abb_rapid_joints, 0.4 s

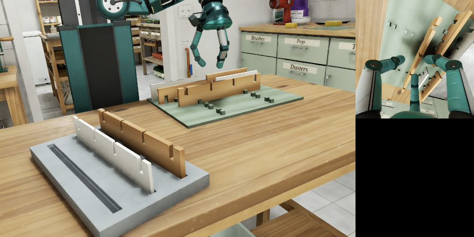R joints -85 3 106 -40 -100 -109, 176 316 131, 0 -1 -100, -100 -6 0, 49, tips 0 -33 152, 28 16 152, -28 16 152. Torso joints 813. Base. Camera 976 -11 289, -90 23 -36, 27 96 -6
MoveAbsJ [-85.5,3.4,105.8,-40.5,-100.0,-108.8], vmax, fine, tool0;
g_MoveTo 48.8;
Set_thumb [0.0,-32.8,152.1];
Set_index [28.2,16.3,152.2];
Set_middle [-28.2,16.3,152.3];
Set_torso [812.6];
Set_base [0.0,0.0,0.0];

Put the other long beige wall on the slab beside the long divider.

MoveAbsJ [-90.0,6.4,96.9,-39.5,-93.6,-106.0], vmax, fine, tool0;
Set_thumb [0.0,-32.1,152.6];
Set_index [28.2,16.6,152.2];
Set_middle [-28.2,16.6,152.3];
Set_base [-0.1,0.0,0.0];
